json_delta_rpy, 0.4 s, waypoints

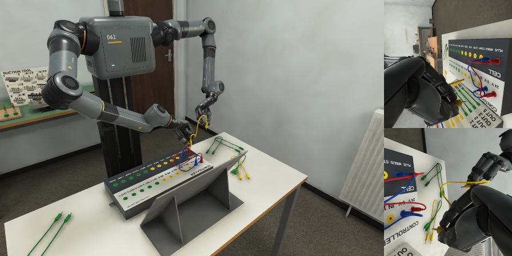R 395 132 210, 54 30 -79, -48 88 0, 5, tips 17 34 124, 24 55 125, 6 56 125, -14 42 57. L 324 295 231, 68 -30 -67, 40 91 0, 4, tips 17 -32 124, 24 -51 125, 6 -53 126, -13 -42 58. Base. Camera 1104 -448 763, -68 57 -46, 63 77 2

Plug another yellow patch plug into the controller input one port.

{"right": {"position": {"x": -5.9, "y": 6.5, "z": -55.8}, "rotation": {"roll": 0.0, "pitch": -0.1, "yaw": 0.9}, "grip": 0.00, "thumb": {"thumb_x": 0.8, "thumb_y": 8.8, "thumb_z": -2.2}, "index": {"index_x": 0.1, "index_y": -3.8, "index_z": -1.0}, "middle": {"middle_x": 0.0, "middle_y": -4.7, "middle_z": -2.1}, "ring": {"ring_x": 0.2, "ring_y": -0.8, "ring_z": 0.5}}, "left": {"position": {"x": -11.2, "y": 8.7, "z": 2.2}, "grip": 0.00, "thumb": {"thumb_x": 0.0, "thumb_y": -9.9, "thumb_z": -3.0}, "index": {"index_x": 0.0, "index_y": 3.4, "index_z": -1.5}, "middle": {"middle_x": 0.0, "middle_y": 5.6, "middle_z": -2.5}, "ring": {"ring_x": 0.1, "ring_y": -0.1, "ring_z": -0.5}}}
